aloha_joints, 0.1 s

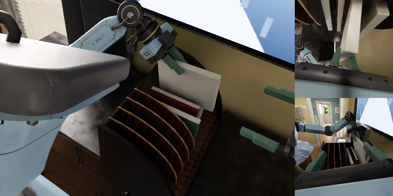R joints 50 40 -3 91 -59 89 -56, 461 -240 1405, 9 99 -12, 96 -5 27, 110. L joints 75 12 -38 71 -98 83 134, 582 -7 1330, 19 -76 -62, 97 6 22, 20. Torso joints 459. Camera -2 -213 1812, 62 32 -71, 53 -84 8
[1.304, 0.211, -0.667, 1.234, -1.716, 1.447, 2.345, 0.18, 0.872, 0.699, -0.057, 1.596, -1.023, 1.545, -0.984, 1.00, 0.459]

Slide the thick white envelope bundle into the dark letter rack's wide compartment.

[1.256, 0.212, -0.667, 1.200, -1.703, 1.418, 2.301, 0.00, 0.871, 0.699, -0.057, 1.597, -1.023, 1.545, -0.983, 1.00, 0.459]
